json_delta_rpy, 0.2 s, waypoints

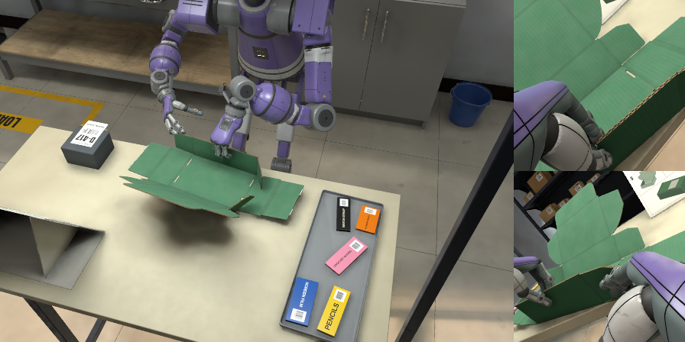R 330 -169 848, 17 93 -31, 99 -16 6, 96, tips 15 -13 123, 22 106 124, 3 106 125, -13 107 121. L 443 -13 857, -4 0 -100, -95 31 3, 0, tips 16 -40 123, 20 -53 125, 5 -51 124, -12 -48 121. Base. Camera 1414 398 1916, -64 -20 -74, -28 96 -2

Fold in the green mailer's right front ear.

{"right": {"position": {"x": 20.9, "y": -8.1, "z": 2.0}, "rotation": {"roll": 0.0, "pitch": 0.0, "yaw": -1.5}, "thumb": {"thumb_x": 0.0, "thumb_y": -0.1, "thumb_z": 0.3}, "middle": {"middle_x": 0.0, "middle_y": 0.2, "middle_z": 0.0}, "ring": {"ring_x": 0.0, "ring_y": 0.2, "ring_z": 0.0}}, "left": {"position": {"x": -0.2, "y": 0.0, "z": -2.1}, "rotation": {"roll": 0.1, "pitch": 0.2, "yaw": 0.0}, "thumb": {"thumb_x": 1.2, "thumb_y": -29.0, "thumb_z": -15.0}, "index": {"index_x": -0.2, "index_y": 19.8, "index_z": -9.9}, "middle": {"middle_x": 0.2, "middle_y": 6.1, "middle_z": -3.0}, "ring": {"ring_x": 0.7, "ring_y": 2.8, "ring_z": -2.1}}}
